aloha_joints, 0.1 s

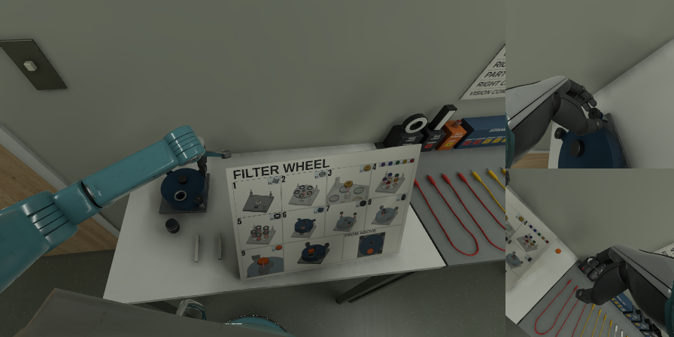R joints 40 57 5 99 71 -98 -11, 467 -438 343, 0 0 -100, 92 39 0, 34, tips 15 22 125, 24 72 125, 6 71 125. L joints 39 35 -50 97 13 -81 71, 526 244 71, 0 -1 -100, -91 -42 1, 27, tips 15 -26 124, 24 -67 125, 6 -68 125. Torso joints 371. Base. Head 10 52. Camera 121 13 620, 60 11 -79, 18 -98 0
[0.677, 0.607, -0.879, 1.684, 0.229, -1.409, 1.234, 0.28, 0.015, -0.026, 0.124, 0.024, -0.067, 0.125, 0.006, -0.068, 0.125, 0.692, 0.988, 0.090, 1.736, 1.242, -1.712, -0.195, 0.36, 0.015, 0.022, 0.125, 0.024, 0.072, 0.125, 0.006, 0.071, 0.125, 0.371, 0.000, 0.000, 0.000, 0.181, 0.909]

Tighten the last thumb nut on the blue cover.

[0.696, 0.416, -0.824, 1.546, 0.062, -1.716, 1.543, 0.28, 0.015, -0.026, 0.124, 0.024, -0.067, 0.125, 0.006, -0.067, 0.125, 0.691, 0.988, 0.090, 1.735, 1.242, -1.711, -0.196, 0.36, 0.015, 0.022, 0.124, 0.024, 0.072, 0.125, 0.006, 0.071, 0.125, 0.371, 0.000, 0.000, 0.000, 0.180, 0.909]
